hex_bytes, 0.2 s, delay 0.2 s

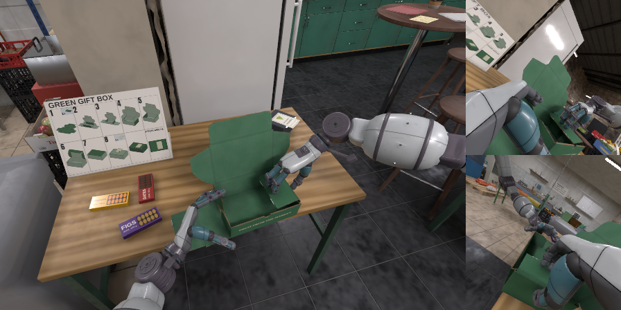R 166 639 527, -22 97 -7, -92 -23 -31, 56, tips 21 20 153, 30 96 155, 5 96 155. L -32 646 426, 95 12 30, 26 29 -92, 119, tips 24 38 140, 30 -129 154, 8 -130 154. Base. Camera 1505, -1 68 73, 100 1 0

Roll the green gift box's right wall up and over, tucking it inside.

8008008008008008008A180080080080080080080C80C7FF8017E787598F7957E10008008008008008008007F77EE7F3800800800
